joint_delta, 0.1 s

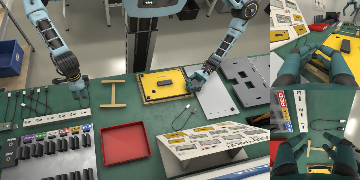R joints 75 90 -98 113 81 -69 -155, 364 -419 940, -1 0 -100, -100 1 1, 42, tips 19 -30 131, 19 29 131, -19 29 131, -19 -29 131. L joints 34 60 -97 88 -142 -43 -82, 402 160 862, 52 -84 -17, -85 -53 0, 0, tips 19 6 130, 19 -5 131, -19 -15 131, -19 11 131. Torso joints 799. Base. Camera 797 -282 1631, -49 15 -86, 22 98 5

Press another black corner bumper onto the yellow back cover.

R500499500499500500500501t500500499i500500500m500500500r500500500 L499498499495499497501500t500472479i500540464m500544466r500458466 B500500500
